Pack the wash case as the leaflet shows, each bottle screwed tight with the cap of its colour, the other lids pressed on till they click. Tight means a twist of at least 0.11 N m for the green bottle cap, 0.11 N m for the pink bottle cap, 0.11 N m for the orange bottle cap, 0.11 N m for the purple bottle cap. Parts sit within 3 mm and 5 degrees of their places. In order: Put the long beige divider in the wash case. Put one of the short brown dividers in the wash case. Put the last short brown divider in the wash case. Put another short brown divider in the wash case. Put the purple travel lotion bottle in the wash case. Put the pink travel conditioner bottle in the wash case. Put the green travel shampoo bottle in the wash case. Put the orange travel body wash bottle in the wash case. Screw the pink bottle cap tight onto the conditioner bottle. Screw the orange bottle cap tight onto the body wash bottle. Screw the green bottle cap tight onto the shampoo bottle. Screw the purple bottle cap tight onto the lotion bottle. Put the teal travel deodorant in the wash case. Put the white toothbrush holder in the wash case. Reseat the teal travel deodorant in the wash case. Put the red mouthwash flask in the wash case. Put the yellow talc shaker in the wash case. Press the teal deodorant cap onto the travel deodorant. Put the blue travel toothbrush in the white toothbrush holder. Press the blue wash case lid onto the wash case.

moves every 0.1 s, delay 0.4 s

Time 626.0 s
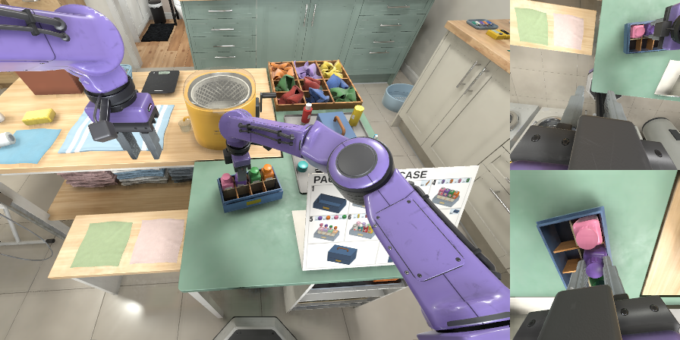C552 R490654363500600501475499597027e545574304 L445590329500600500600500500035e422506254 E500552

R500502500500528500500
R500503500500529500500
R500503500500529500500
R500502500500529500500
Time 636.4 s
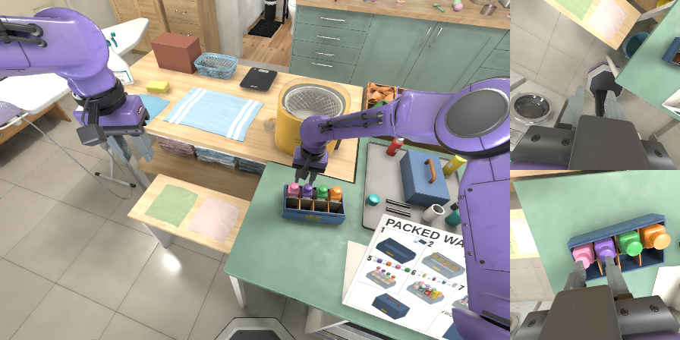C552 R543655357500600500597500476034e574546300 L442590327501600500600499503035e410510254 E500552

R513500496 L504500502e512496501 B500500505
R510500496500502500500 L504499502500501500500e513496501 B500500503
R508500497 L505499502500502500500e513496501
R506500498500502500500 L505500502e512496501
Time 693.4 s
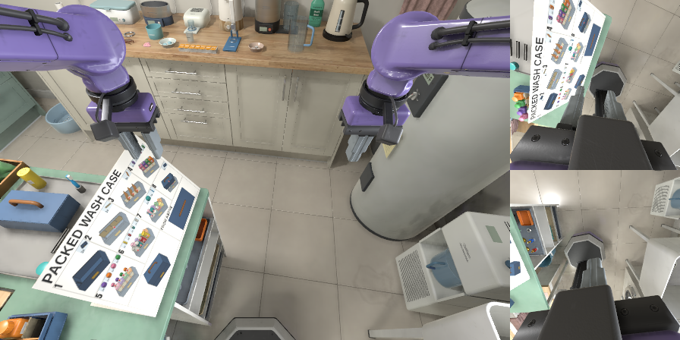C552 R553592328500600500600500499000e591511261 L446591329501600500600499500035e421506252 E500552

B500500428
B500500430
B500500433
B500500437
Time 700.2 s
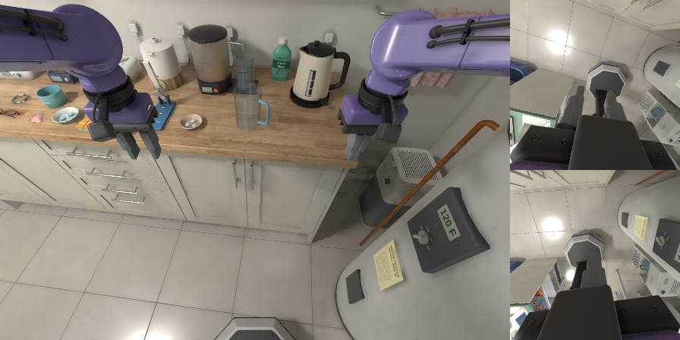C552 R552591329500600500600500500000e592511256 L445590329501600500600499500035e421506254 E500552

L498500499 B546503578
B547503580
B548504582
B550504585
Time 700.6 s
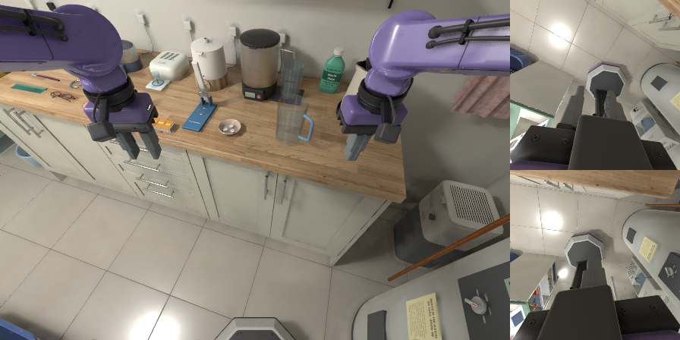C552 R552591329500600500600500500000e592511254 L445590329501600500600499500035e421506254 E500552

Le496501501 B551504585
B551504586
B551504587
B551504586
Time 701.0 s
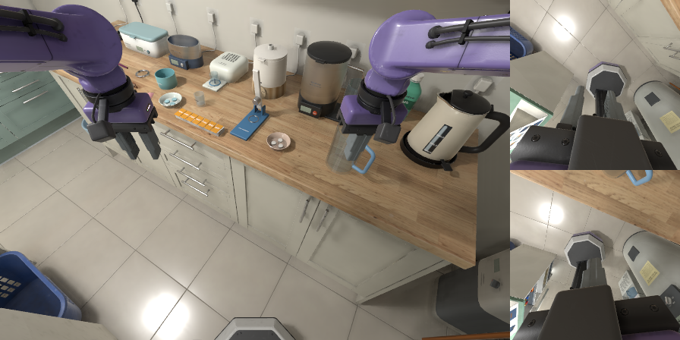C552 R552592329500600500600500500000e592511254 L445590329501600500600499500035e421506254 E500552

B551504586
B550504585
B549504582
L499500499 B548504580
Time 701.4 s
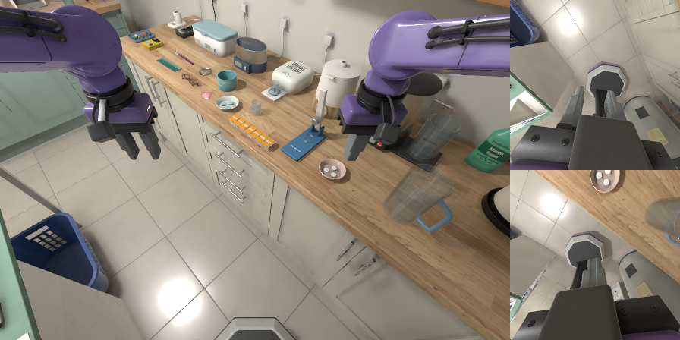C552 R552592329500600500600500500000e592511254 L445591329501600500600499500035e421506254 E500552

B546504577
B544504574
B542503570
B540503565
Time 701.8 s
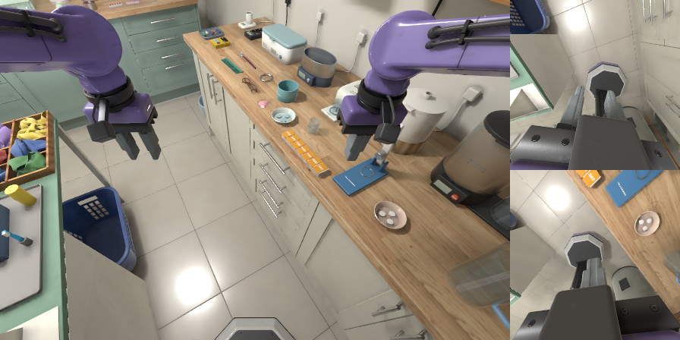C552 R552592329500600499600500500000e592511254 L445591329501600500600499500035e421506254 E500552

B537503562
B534503558
B531502551
L500499499 B528502545
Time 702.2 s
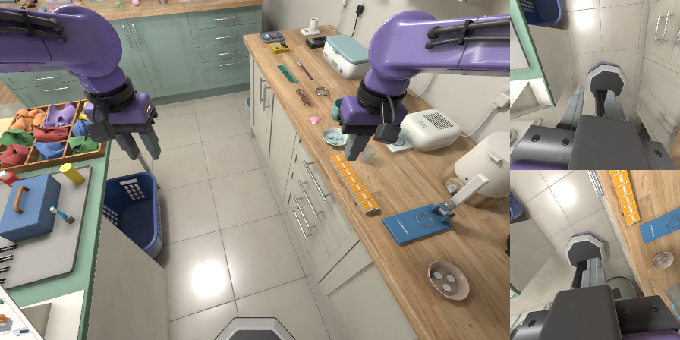C552 R552592329500600499600500500000e592511255 L445591329501600500600499500035e421506254 E500552

L501499499 B524502540
B521502535
R501499498 B517501528
B513501522
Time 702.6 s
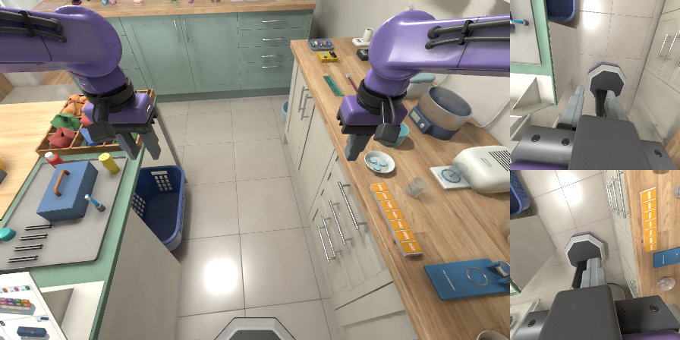C552 R552592329500600499600500500000e592511256 L445591329501600500600499500035e421506253 E500552

Le504499500 B509501516
R502500498 L502499499e509497499 B506501511
B504501505
B511501502
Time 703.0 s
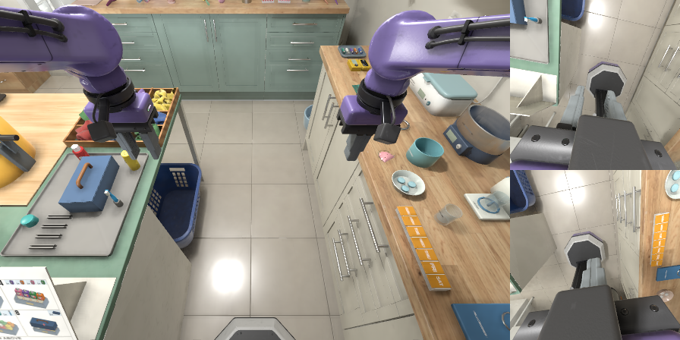C552 R552592329500600499600500500000e592511258 L445591329501600500600499500035e420506254 E500552

B525501502
B540501498
R498503508 L498504508 B551500494
B557500493
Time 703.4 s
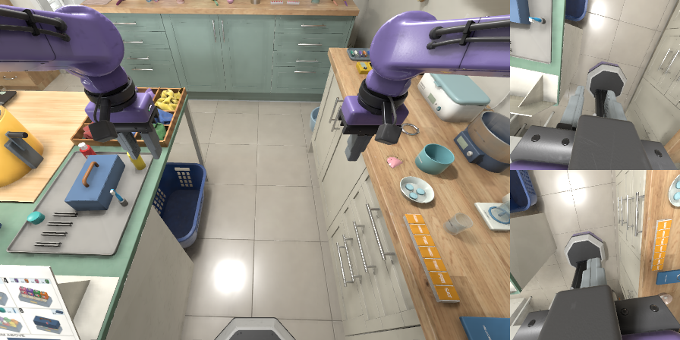C552 R553592329500600500600500500000e592511259 L445591329501600500600499500035e422506254 E500552

B557500494
B551500495
B541499495
B527499494
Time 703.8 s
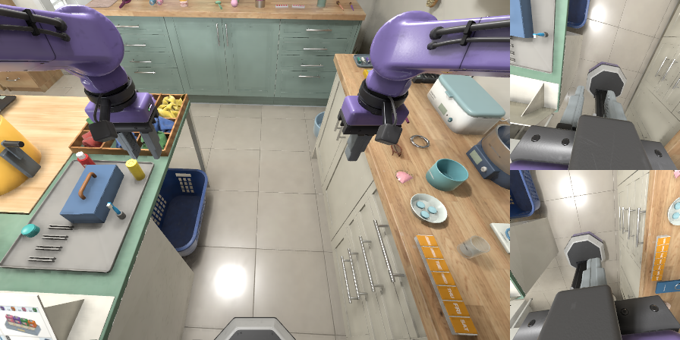C552 R553591329500600500600500500000e592511256 L445591329501600500600499500035e423506251 E500552

hold
hold
hold
hold
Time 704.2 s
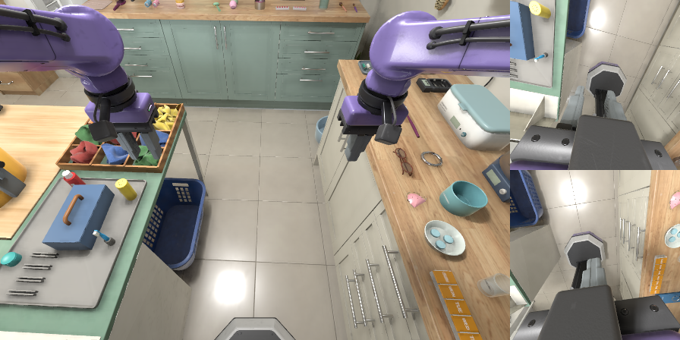C552 R553592328500600499600500500000e592511257 L445591329501600500600499500035e422506251 E500552

hold
hold
hold
hold
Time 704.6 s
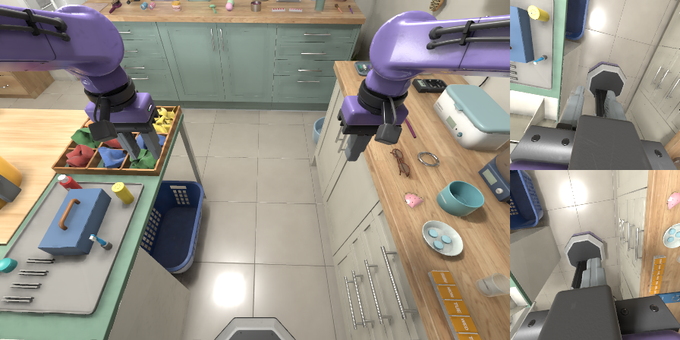C552 R552591329500600500600500500000e591511260 L445590329501600500600499500035e422506255 E500552

hold
B501500500
B506500503
B515500507
